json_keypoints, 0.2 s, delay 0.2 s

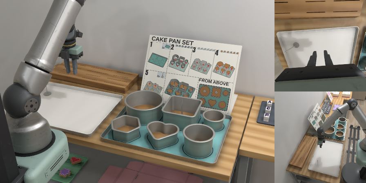R 532 124 991, 0 0 -100, 0 -100 0, 25. Base. Camera -776 -733 1736, 81 33 -49, 36 -93 -3
{"arm": {"points": [532.3, 124.2, 1110.6, 532.3, 146.3, 990.6, 532.1, 101.7, 990.7]}, "base": [0.0, 0.0, 0.000]}

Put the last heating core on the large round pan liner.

{"arm": {"points": [533.6, 215.7, 1109.9, 533.8, 238.3, 990.0, 533.6, 193.8, 989.9]}}
